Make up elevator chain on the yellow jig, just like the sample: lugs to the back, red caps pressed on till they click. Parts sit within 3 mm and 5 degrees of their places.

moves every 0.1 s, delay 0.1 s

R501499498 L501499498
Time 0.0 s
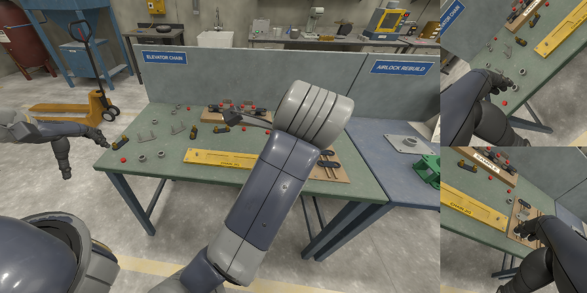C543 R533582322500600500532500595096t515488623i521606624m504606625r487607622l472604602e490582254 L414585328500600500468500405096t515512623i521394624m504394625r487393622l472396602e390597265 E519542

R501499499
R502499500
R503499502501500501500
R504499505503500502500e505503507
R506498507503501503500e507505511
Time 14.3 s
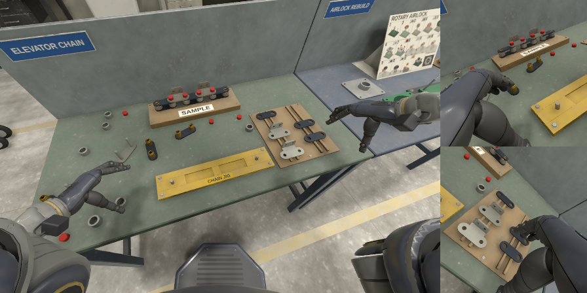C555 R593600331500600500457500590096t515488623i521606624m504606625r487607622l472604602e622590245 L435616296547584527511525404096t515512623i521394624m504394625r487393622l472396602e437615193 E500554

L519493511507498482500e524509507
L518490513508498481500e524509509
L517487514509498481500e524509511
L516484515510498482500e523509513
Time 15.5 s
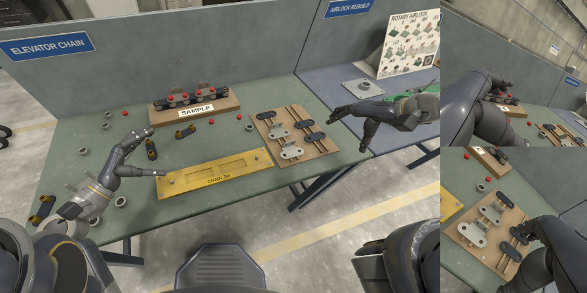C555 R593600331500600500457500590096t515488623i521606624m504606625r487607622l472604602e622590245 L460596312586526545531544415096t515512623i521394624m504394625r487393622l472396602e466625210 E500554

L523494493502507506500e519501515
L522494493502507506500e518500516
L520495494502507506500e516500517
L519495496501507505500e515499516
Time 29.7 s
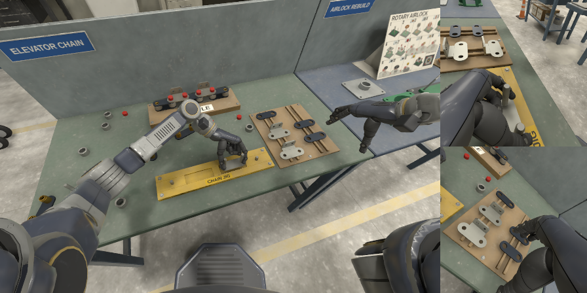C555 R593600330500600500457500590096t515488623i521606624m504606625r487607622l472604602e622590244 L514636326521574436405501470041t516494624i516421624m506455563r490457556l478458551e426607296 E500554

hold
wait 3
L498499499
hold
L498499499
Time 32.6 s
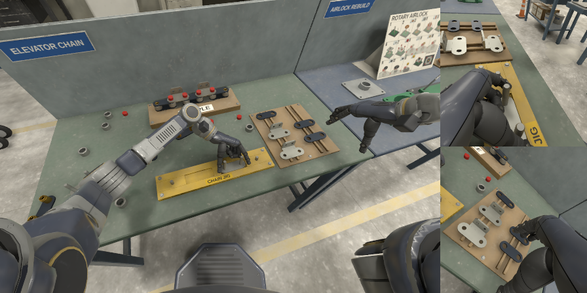C555 R593600330500600500457500590096t515488623i521606624m504606625r487607622l472604602e622590244 L514639326521573435405500470070t516511623i515396624m506457570r490458560l478460554e427608295 E500554

Lr500500502l500500502
Lr500500502
Lm500500501r500500502
Lr500500502l501500501
Lr500501501l501500501
Lr500501501
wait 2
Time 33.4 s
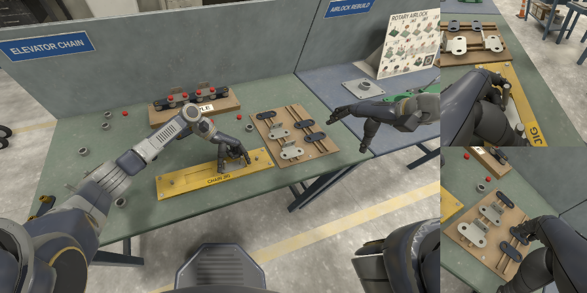C555 R593600330500600500457500590096t515488623i521606624m504606625r487607622l472604602e622590244 L514639326521573435405500470069t516510624i515397624m506456574r490460566l479461559e427608295 E500554

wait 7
L499498499
L499492499
L498485499
L496478499
L492474499e492491504
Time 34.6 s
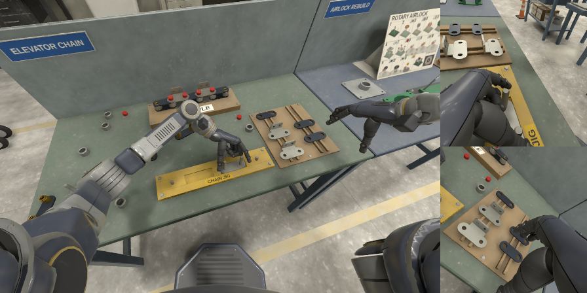C555 R593600330500600500457500590096t515488623i521606624m504606625r487607622l472604602e622590244 L514635326521574435405500470069t516510624i515397624m506456574r490460566l479461559e427607295 E500554

L483475498500499499500e485493500
L472480497500497499500
L460487497500496500500
L451492497499495500500
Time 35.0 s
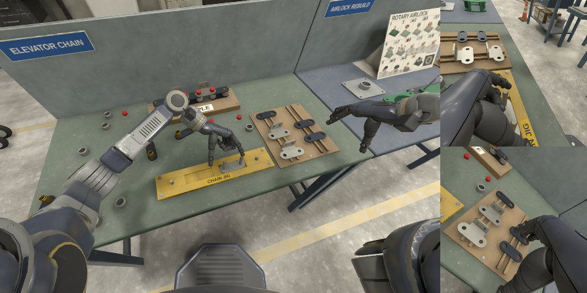C555 R593600330500600500457500590096t515488623i521606624m504606625r487607622l472604602e622590244 L504625325523574437406501466069t516510624i515397624m506456574r490460566l479461559e420605294 E500554

L447496497499494500500e472504475
L445498497500495500500e473503474
L445499497500495500500e477503475
L446500497500495500500e480502475
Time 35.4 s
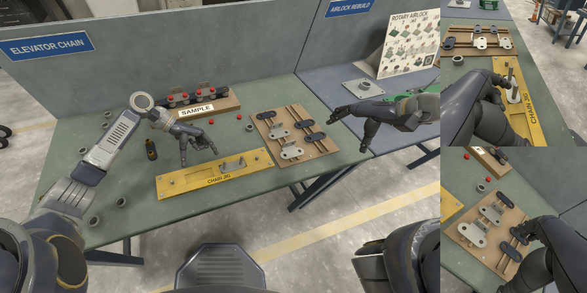C555 R593600330500600500457500590096t515488623i521606624m504606625r487607622l472604602e622589244 L482624325529574439409501458069t516510624i515397624m506456574r490460566l479461559e408607283 E500554

L446500497500495501500e482500477
L446500497500495501500e484498479
L446499497500495500500e485497481
L446499497500495500500e486495483
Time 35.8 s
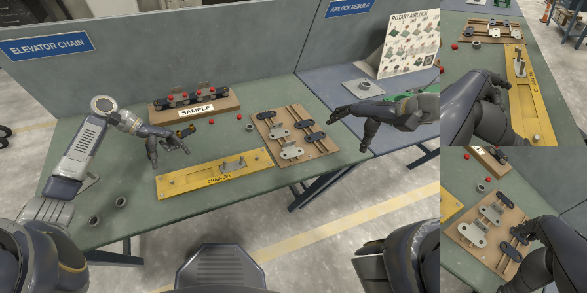C555 R593600330500600500457500590096t515488623i521606624m504606625r487607622l472604602e622590244 L458624324534574442413500450069t516510624i515397624m506456574r490460566l479461559e400608272 E500554

L446500497500495501500e485492485
L446500497500495501500e480484485
L447500496500494500500e479481487
L447499497500494500500e480478488
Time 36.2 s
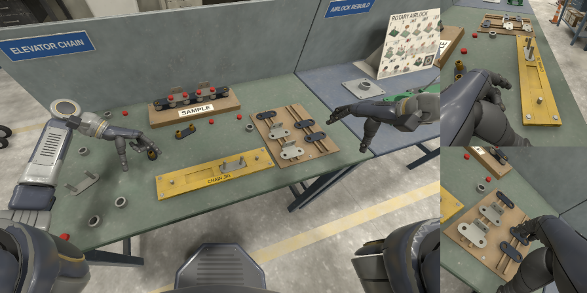C555 R593600330500600500457500590096t515488623i521606624m504606625r487607622l472604602e622590244 L435624323539574445418500443069t516510624i515397624m506456574r490460566l479461559e393604264 E500554

L446499497500495501500e483478492
L446499497500495501500e488482496
L447500497500494500500e491485500
L447500497500494500500e492483503
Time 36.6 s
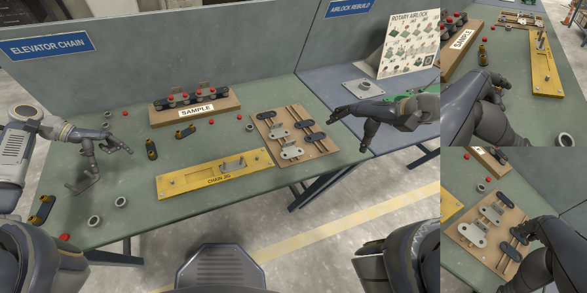C555 R593600330500600500457500590096t515488623i521606624m504606625r487607622l472604602e623590245 L411624322543574449423500436069t516510624i515397624m506456574r490460566l479461559e386596260 E500554

L447499496500495501500e493481508
L448499496500495501500e494479513
L451502496500495501500e496477518
L456504495500496501500e497471523
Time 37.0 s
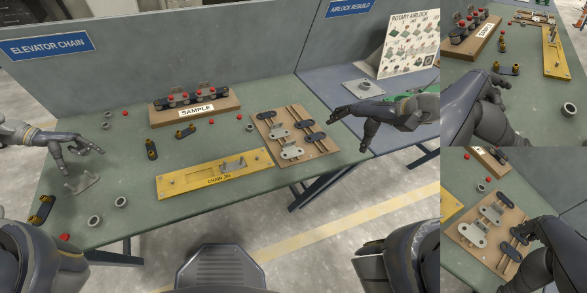C555 R593600330500600500457500590096t515488623i521606624m504606625r487607622l472604602e623590245 L388624321548574453429500429069t516510624i515397624m506456574r490460566l479461559e383588263 E500554

L467506494500497501500e499473521
L478508493500497501500e500478517
L489509493501498501500e499488508
L497509493501499501500
